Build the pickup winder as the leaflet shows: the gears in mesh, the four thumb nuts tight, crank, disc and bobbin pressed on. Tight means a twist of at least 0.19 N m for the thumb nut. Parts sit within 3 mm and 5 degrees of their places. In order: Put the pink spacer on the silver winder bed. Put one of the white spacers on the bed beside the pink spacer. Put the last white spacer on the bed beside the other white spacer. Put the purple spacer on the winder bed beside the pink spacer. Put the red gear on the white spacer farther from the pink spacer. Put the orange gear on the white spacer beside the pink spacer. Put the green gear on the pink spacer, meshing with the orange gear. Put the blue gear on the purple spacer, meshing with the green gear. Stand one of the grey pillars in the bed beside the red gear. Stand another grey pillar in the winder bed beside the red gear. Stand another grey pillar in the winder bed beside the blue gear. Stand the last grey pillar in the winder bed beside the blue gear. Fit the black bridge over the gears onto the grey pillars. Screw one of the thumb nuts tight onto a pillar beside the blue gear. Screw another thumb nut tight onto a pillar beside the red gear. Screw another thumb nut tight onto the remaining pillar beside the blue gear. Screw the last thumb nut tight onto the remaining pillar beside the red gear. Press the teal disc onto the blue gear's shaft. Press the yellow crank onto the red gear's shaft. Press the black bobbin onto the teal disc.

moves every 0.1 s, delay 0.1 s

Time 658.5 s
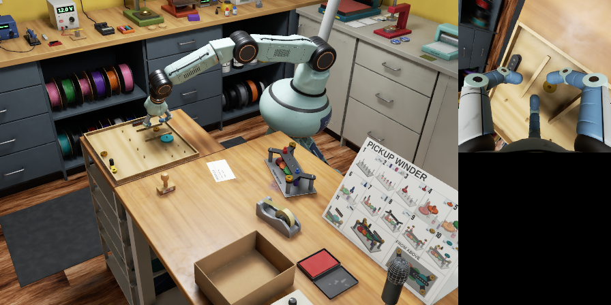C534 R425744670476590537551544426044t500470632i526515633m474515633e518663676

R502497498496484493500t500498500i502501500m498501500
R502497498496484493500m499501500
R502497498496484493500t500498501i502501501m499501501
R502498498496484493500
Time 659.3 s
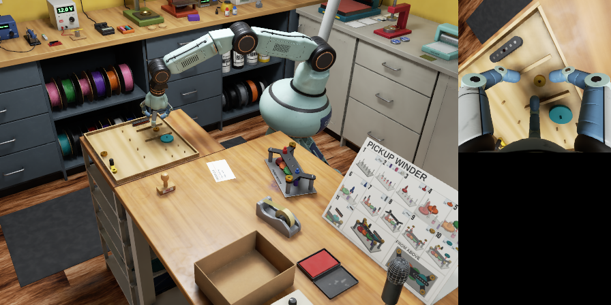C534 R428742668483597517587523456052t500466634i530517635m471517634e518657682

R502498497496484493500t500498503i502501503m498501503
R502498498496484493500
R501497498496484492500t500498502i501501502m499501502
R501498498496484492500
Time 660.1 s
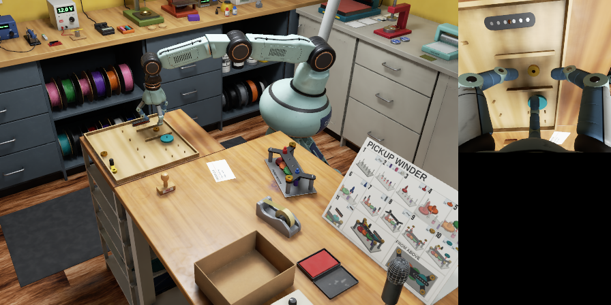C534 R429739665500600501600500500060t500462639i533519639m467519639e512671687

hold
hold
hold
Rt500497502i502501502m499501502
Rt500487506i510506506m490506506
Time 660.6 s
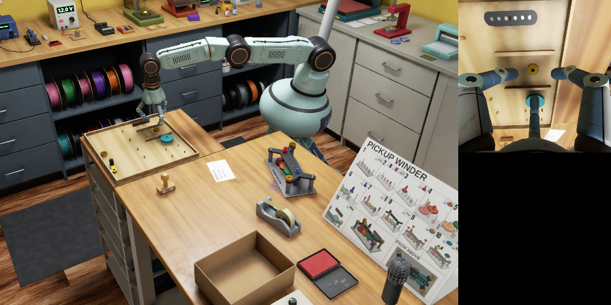C534 R429740665501600501600498502060t500462639i533519639m467519640e512672688

Rt500472509i520511508m481511508
Rt500464506i528516506m472516506
Rt500471501i525515502m475515502
Rt500484499i519511499m481511499
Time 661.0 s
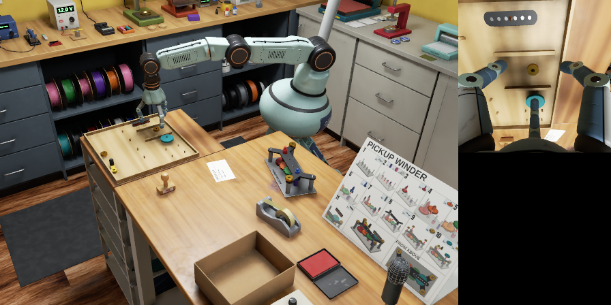C534 R429740665502600501600498502107t500435649i552530648m448530648e512672688

Rt500492498m490506498
hold
hold
Rt500508500i496498500m504498500
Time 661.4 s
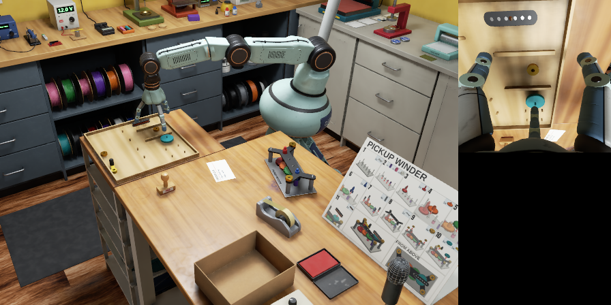C534 R429740665501600501600498502142t500418647i571541647m430541647e512672688

Rt500507500
Ri496498500m504498500
Ri501500500m499500500
Rt500503501i495497501m505497501
Rt500501500i498499500m502499500
Rt500502501i496498501m504498501
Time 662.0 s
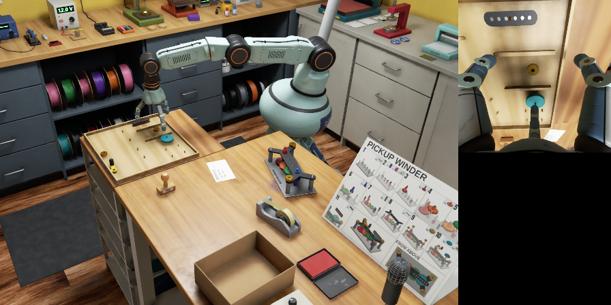C534 R429740665501600501600498502133t500426647i565538647m435537648e512672688

Rt500499500i502501499m498501499
R500501500t500503501i497498501m503498501
R500502500t500503499i498499499m502499499
R500503500t500511499i491495499m508495499
R500502500t500510499m508496499
R500502500t500509500i491495500m509495500
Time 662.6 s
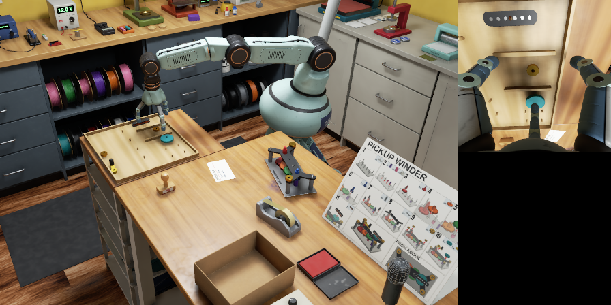C534 R429740665502600501600498502122t500431647i560535647m440535647e512672688

Rt500505500i490494500m510494500
R500503501t500505500i490494500m510494500
R500505501t500505500i490494500m509494500
R500507500t500507500i490494500m510494500
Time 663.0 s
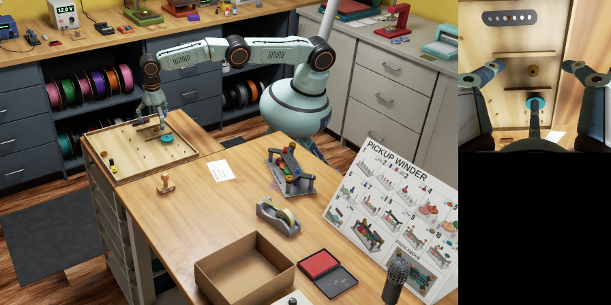C534 R429741665501600501600498502098t500441647i548528647m452528647e512672688

R500508499t500508500i490494500m510494500
R500506499t500508500i490494500m510494500
Rt500508500i489494500m511494500
Rt500511500i489494500m511494500
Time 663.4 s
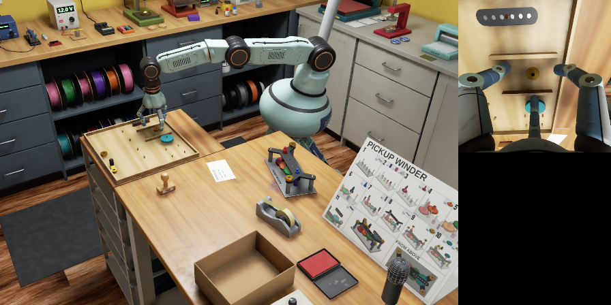C534 R429744665502600501600498502071t500451647i535520647m465520647e512674687

Rt500512500i489494500m511494500
Rt500512500i495497500m505497500
Rt500512500i495497500m505497500
Rt500512500
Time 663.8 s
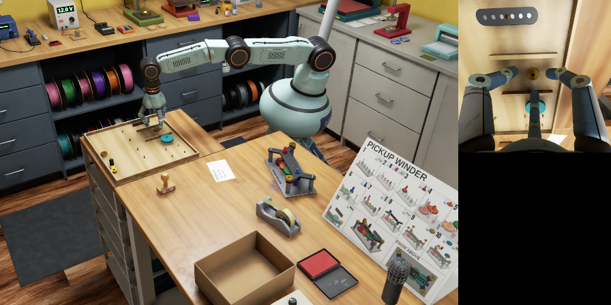C534 R429744665501600501600498502047t500463647i525515647m475514647e512674687

Rt500502499i494496498m507496498
Rt500504500i498499500m502499500
Rt500503499i496498499m504498499
Rt500507499i494497498m506497498
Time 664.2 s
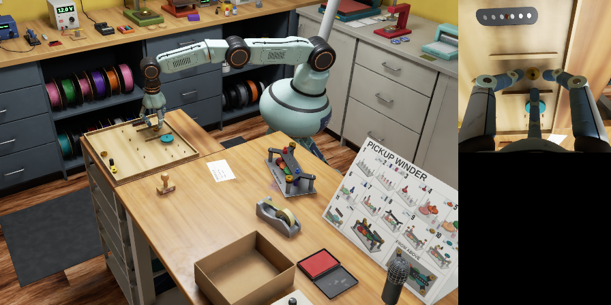C534 R429744665501600501600498502034t500472646i521512646m480512646e512674687

R499502501t500501500i501501500m499501500
R497504502m497502501
R496506502
R498507501i502501501
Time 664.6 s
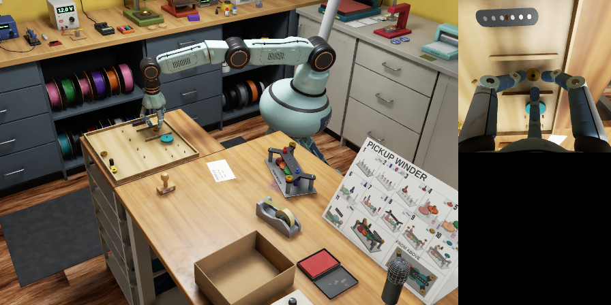C534 R429745665501600501600499502032t500475646i520512646m480512646e511678688

R499506500
R500505500
R500506500
R500506499
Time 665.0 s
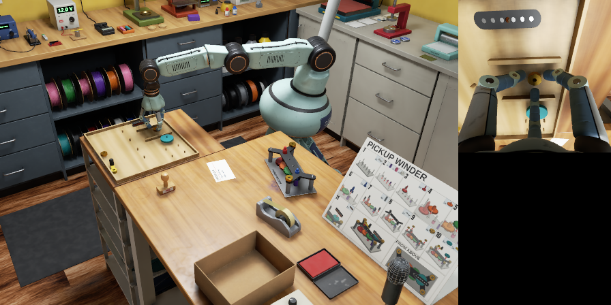C534 R428748665501600501600498502034t500475646i522513647m479512647e511681688

R500506499
R500503500
R500501501
hold
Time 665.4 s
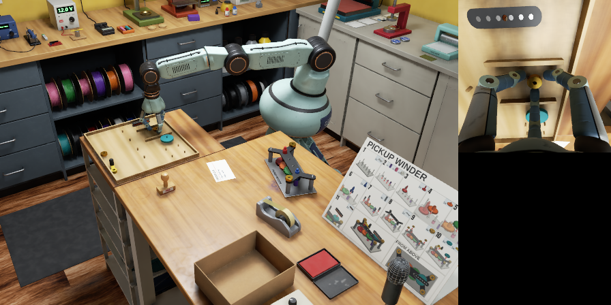C534 R428750665502600501600498502034t500475646i522513647m479512647e511681688

R500500500
hold
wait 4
Rt500509500i496497500m504497500
hold
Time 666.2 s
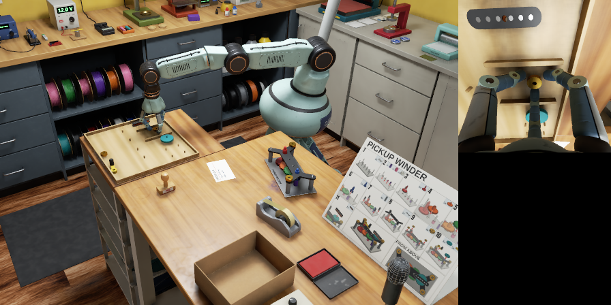C534 R428750665501600501600498502032t500476646i521512647m479512647e511681688

Rt500504500i495497500m505497500
Ri495497500m502499500
Rt500502499i497499499m503498498
Rt500506498i494497497m507496497
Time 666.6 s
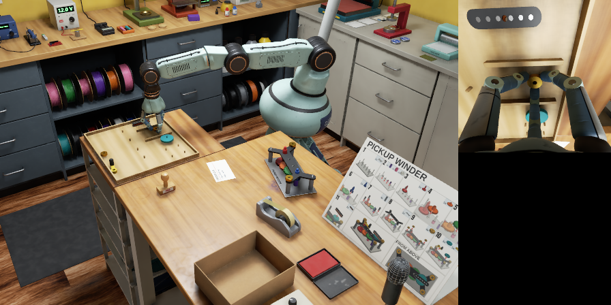C534 R428750665502600501600498502023t500481646i516509647m482510647e511681688

Rt500508497i493496495m509495495
Rt500508497i492495495m510494495
Ri492495496
hold
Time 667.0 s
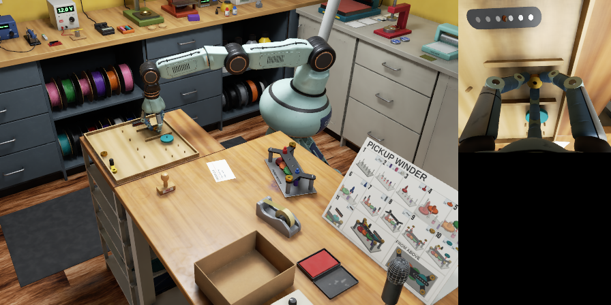C534 R428750665502600501600498502021t500483646i516509646m483510646e511681688

Ri491496496
Rt500508497i491495496
Rm510494495
R500499500t500508496i490495495m511494495
